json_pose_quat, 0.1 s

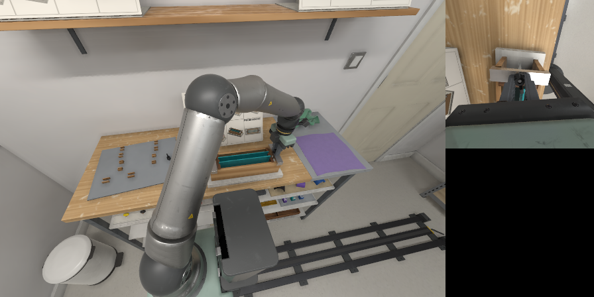R -400 -350 987, 0 0 -100, -16 99 0, 17. Base. Head -100 48. Camera -81 72 1526, -12 -66 -74, -98 17 0
{"arm": {"position": [-0.400, -0.350, 0.987], "rotation": [0.001, -0.082, 0.997, 0.001], "gripper": 0.017}, "base": [0.000, 0.000, 0.000], "head": [-1.745, 0.838]}

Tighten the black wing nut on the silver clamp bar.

{"arm": {"position": [-0.400, -0.350, 0.986], "rotation": [0.002, 0.020, 1.000, 0.001], "gripper": 0.000}}
